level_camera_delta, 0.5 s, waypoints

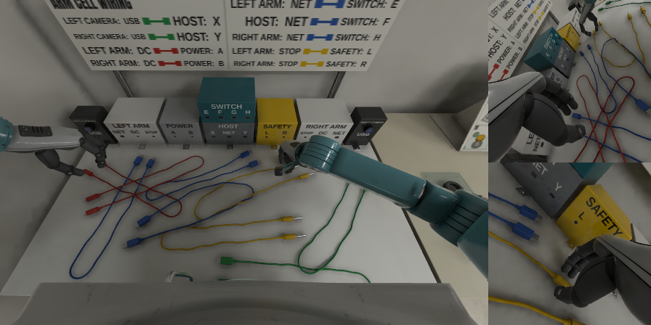R 137 527 353, 0 100 0, -12 0 99, 24, tips 16 28 124, 24 67 125, 7 67 125. L -361 373 248, 0 100 0, -77 0 -64, 27, tips 15 -26 124, 24 -68 125, 6 -68 125. Base. Head 0 55. Camera 546, 0 82 57, 100 0 0

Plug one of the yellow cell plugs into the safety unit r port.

R500505500500500500488t500505500i500493500m500492500 L500500500500500500501t500501500i500499500m500500500 B500500500
